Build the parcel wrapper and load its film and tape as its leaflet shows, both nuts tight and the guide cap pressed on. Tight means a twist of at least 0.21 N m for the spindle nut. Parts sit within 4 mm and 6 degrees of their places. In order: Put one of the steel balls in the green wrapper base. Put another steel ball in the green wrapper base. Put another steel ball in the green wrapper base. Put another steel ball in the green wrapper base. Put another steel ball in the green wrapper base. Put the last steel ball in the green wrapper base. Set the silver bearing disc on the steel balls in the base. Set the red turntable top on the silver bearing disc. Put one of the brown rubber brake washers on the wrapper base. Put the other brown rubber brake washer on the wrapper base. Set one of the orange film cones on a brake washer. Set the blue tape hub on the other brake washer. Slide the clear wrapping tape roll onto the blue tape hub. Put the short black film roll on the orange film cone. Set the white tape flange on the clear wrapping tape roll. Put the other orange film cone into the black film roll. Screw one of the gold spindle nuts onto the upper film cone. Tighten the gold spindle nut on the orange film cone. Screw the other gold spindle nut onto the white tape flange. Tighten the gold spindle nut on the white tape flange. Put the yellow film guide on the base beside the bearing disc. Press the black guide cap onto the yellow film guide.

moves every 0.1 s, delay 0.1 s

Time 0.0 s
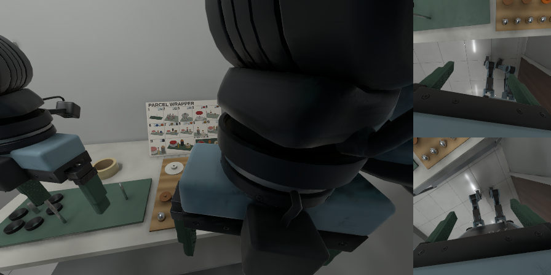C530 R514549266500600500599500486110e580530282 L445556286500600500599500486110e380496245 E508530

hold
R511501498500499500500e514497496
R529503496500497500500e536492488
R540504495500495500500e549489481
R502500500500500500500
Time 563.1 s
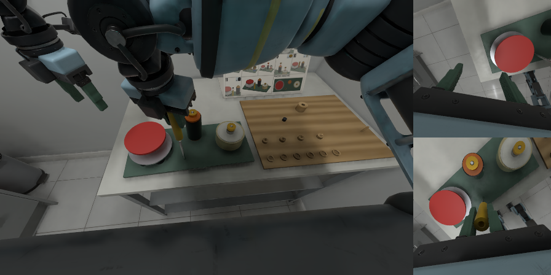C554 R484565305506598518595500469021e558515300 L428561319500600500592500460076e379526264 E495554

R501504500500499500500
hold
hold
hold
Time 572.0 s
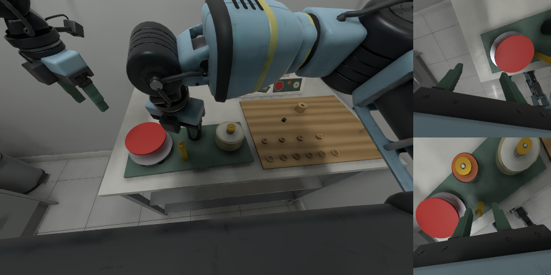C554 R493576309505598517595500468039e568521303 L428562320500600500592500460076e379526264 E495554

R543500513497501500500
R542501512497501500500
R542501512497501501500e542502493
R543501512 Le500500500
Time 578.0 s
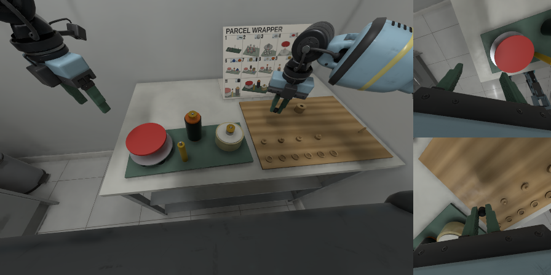C554 R562586339500600501593500464015e618534287 L428563320500600500592500460076e378527264 E495554

R464483481e485489510
R464484481e484488510
R462488480
R459492481
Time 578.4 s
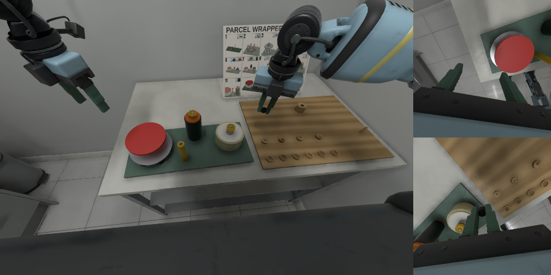C554 R546578331500600500593500464015e611528291 L428562320500600500592500460076e379526264 E495554

R458497482
R457499483
R457500483
R457500483e468493511
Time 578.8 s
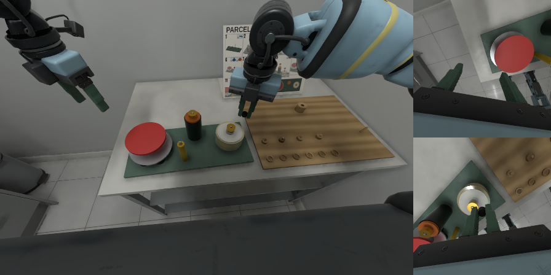C554 R528576323501600500593500464015e599527298 L428562320500600500592500460076e378526264 E495554

R458500484
R460500484
R459500484
R458500483
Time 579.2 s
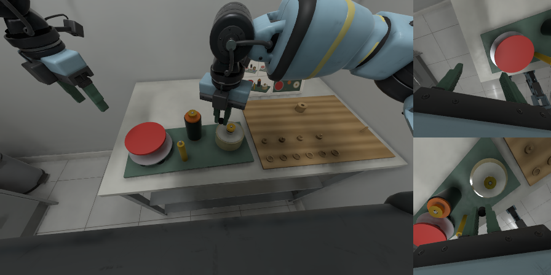C554 R510576316500600500593500464015e583525302 L428562320500600500592500460076e379526264 E495554

R458499483
R459500483
R460503483e463497501
R463507485e465499499
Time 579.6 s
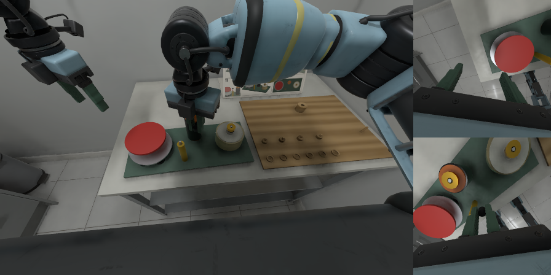C555 R492576308501600500593499464015e567524303 L428562320500600500592500460076e379526264 E495554

R477511491
R492515496
R499508500
hold
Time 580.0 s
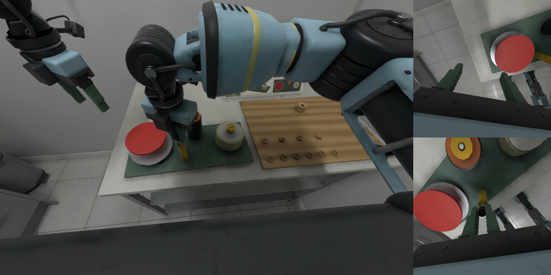C554 R484581305500600500593500464015e561526303 L428562320500600500592500460076e379526264 E495554

hold
hold
hold
R501501500
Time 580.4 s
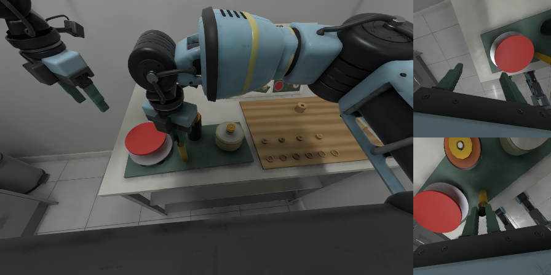C554 R484582305500600500593500464015e561526303 L428562320500600500592500460076e379526264 E495554

R501502500
R501503499
hold
hold
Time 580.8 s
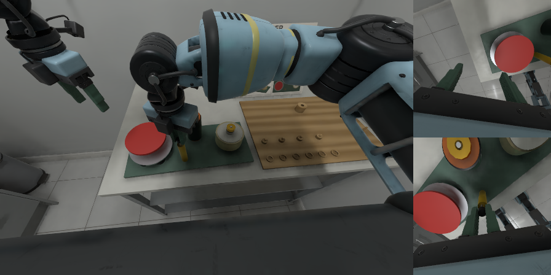C554 R484583305500600500593500464015e561527303 L428562320500600500592500460076e378526264 E495554

hold
R501500500
R501501500
hold
R500502499
R500502499
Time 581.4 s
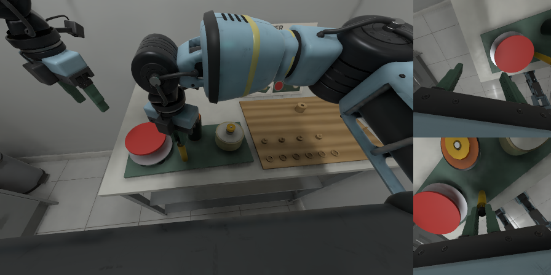C554 R484583305500600500593500464015e561527303 L428562320500600500592500460076e378526264 E495554

R501502500
R501502500
R500502500
hold
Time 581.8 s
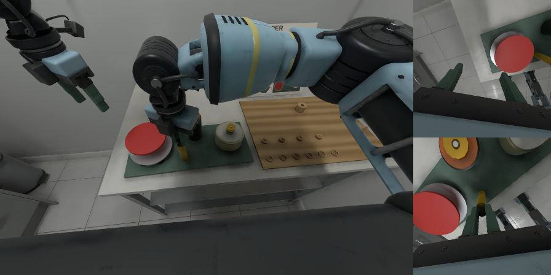C554 R484584304500600500593500464015e562527304 L428562320500600500592500460076e378526264 E495554

R500502500
R500503500
hold
hold
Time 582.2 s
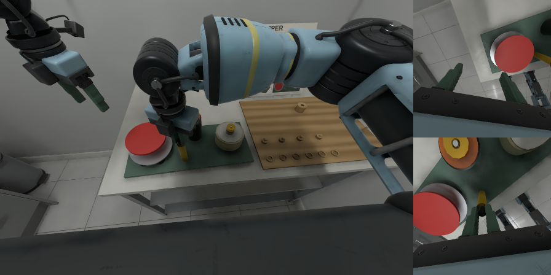C554 R484584305500600500593500464015e561528304 L428562320500600500592500460076e379526264 E495554

R500502500
hold
R501502500
R501502500
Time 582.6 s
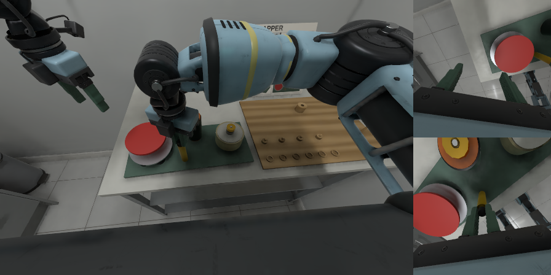C554 R484585305500600500593500464015e561528304 L428562320500600500592500460076e378526264 E495554

hold
R501502499
hold
R500500500
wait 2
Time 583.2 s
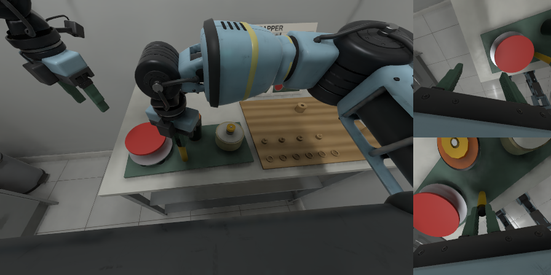C554 R484585305500600500593500464015e561528304 L428562320500600500592500460076e379526264 E495554

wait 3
R501500500
R501502500
R501505500
R501508500
R501509500
hold
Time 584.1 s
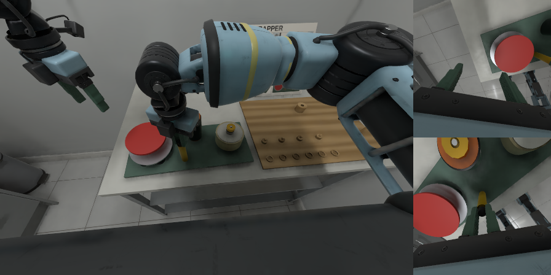C554 R484586305500600501593501464015e562529304 L428562320500600500592500460076e379526264 E495554

hold
R501509499
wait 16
R501507500
R501506500
R501505500
R501504499
hold
hold
hold
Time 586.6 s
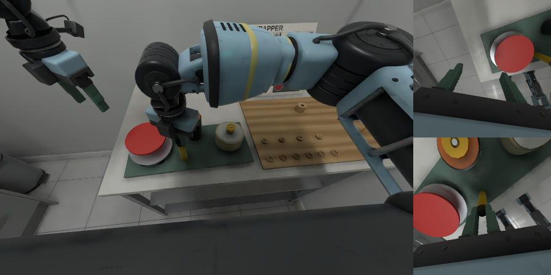C554 R484586305500600500593500464015e561528304 L428562320500600500592500460076e379526264 E495554

hold
R501503500
R501501500
hold
hold
hold
hold
hold
hold
hold
R501500500
R501499500
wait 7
R501499500500500500525
hold
hold
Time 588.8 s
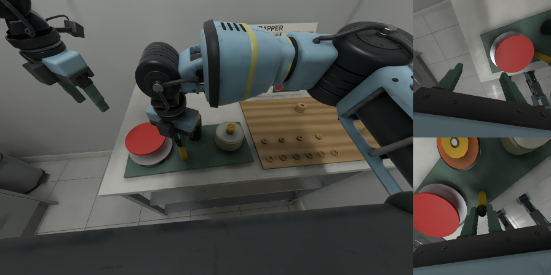C554 R484585305500600500593500464033e562528304 L428562320500600500592500460076e378526264 E495554

R500499500
hold
hold
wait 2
R500489501500500500503
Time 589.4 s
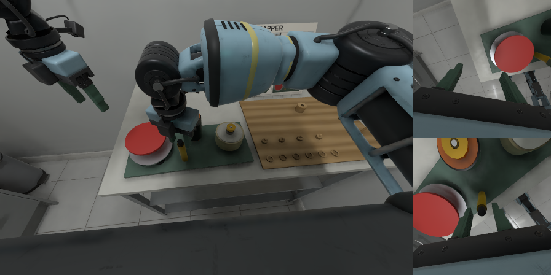C554 R484585305500600500593500464040e562528304 L428562320500600500592500460076e378526264 E495554

R500476501500500500510
R505465501
R512461501499499500507
R525469502499498500500
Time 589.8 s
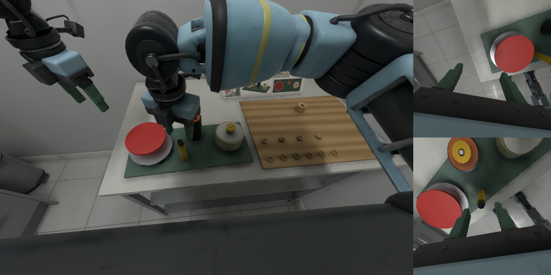C554 R487572305500600500593500464057e564522303 L428562320500600500592500460076e379526264 E495554

R536482503500496500506
R542492504500496500500
R544496503500496499505e542499495
R545497503500496499500e542499493
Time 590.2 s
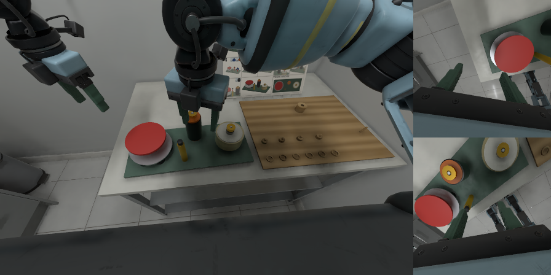C554 R504566307500600500595500470068e580520301 L428562320500600500592500460076e378526264 E495554

R545496504500496500506e542501490 Le500500500
R545497504499496500500e542503488
R546499503499496499506
R545494504500496500500
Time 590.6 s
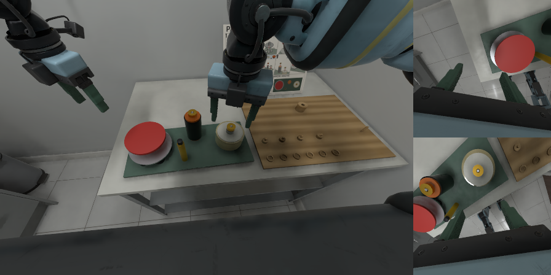C555 R523564308500600500597500476080e599521296 L428561320500600500592500460076e378526263 E495554

R546498504500496499506
R546497504500496499500
R545497504500496500506e535504478
R545497504500497500500e534503476
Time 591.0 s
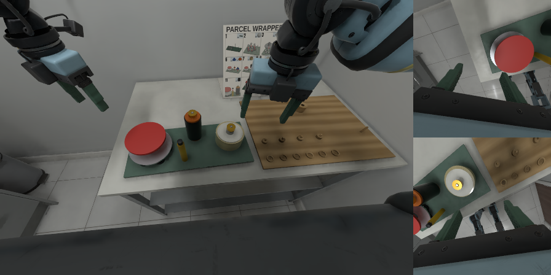C555 R543564310500600500598500482092e616525288 L428562320500600500592500460076e378526264 E495554

R545498505500497499506e531505475 Le500502501
R545498505500496499500e529507475
R542496504499496500500e525507476
R533495503500497500500e518502481
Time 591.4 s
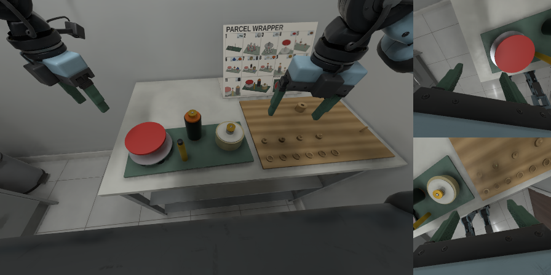C554 R562562312500600500599500487098e629527276 L428562320500600501592500460076e378526263 E495554

R523500502 Le500503501
R511498502
R503501500500500499505
hold
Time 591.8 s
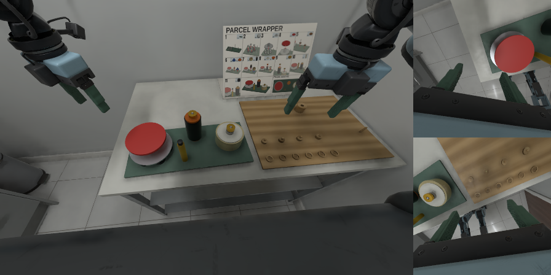C555 R569562312500600500599500488103e632528273 L428563320500600500592500460076e378527264 E495554

R499500500500500500497
R500500500
hold
hold
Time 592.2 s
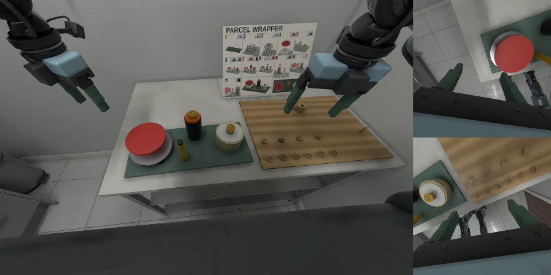C554 R569562312500600500599500489100e632528273 L428563320500600500592500460076e378527264 E495554

hold
hold
hold
hold
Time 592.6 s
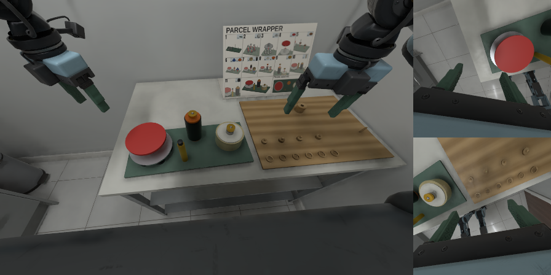C554 R569562312500600500599500489100e632528273 L428563320500600500592500460076e378527264 E495554

hold
hold
hold
hold
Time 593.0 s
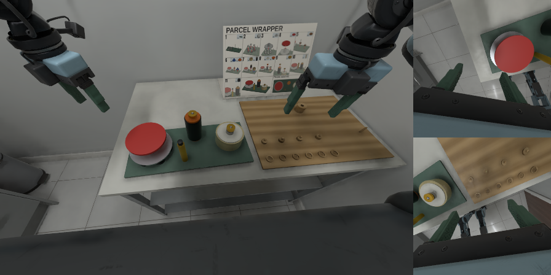C554 R569562312500600500599500488100e632528273 L428563320500600500592500460076e378527264 E495554

done
